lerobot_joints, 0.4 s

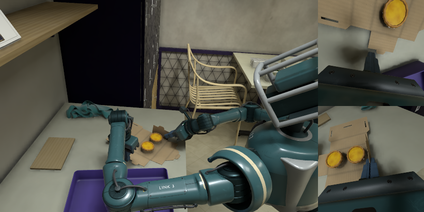R joints 72 13 -81 107 -153 77 68, 504 86 29, 71 33 -62, 42 -91 0, 1. L joints 74 63 -63 98 -89 94 -32, 473 322 32, 7 -17 -98, -91 -41 1, 0. Torso joints 252. Base. Camera -232 721 735, 69 -53 -49, -59 -80 4
{"right_j1.pos": 72.3, "right_j2.pos": 13.1, "right_j3.pos": -81.4, "right_j4.pos": 106.7, "right_j5.pos": -152.6, "right_j6.pos": 77.4, "right_j7.pos": 67.9, "right_grip.pos": 1, "left_j1.pos": 73.6, "left_j2.pos": 63.4, "left_j3.pos": -63.4, "left_j4.pos": 98.1, "left_j5.pos": -89.4, "left_j6.pos": 94.0, "left_j7.pos": -32.5, "left_grip.pos": 0, "t1.pos": 252.2, "forward.pos": 0.0, "left.pos": 0.0, "turn_left.pos": 0.0}

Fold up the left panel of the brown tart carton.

{"right_j1.pos": 72.3, "right_j2.pos": 13.1, "right_j3.pos": -81.5, "right_j4.pos": 106.7, "right_j5.pos": -152.7, "right_j6.pos": 77.5, "right_j7.pos": 67.9, "right_grip.pos": 0, "left_j1.pos": 72.5, "left_j2.pos": 63.6, "left_j3.pos": -65.3, "left_j4.pos": 104.1, "left_j5.pos": -97.7, "left_j6.pos": 91.1, "left_j7.pos": -27.3, "left_grip.pos": 1, "t1.pos": 252.2, "forward.pos": -0.1, "left.pos": 0.0, "turn_left.pos": 0.0}
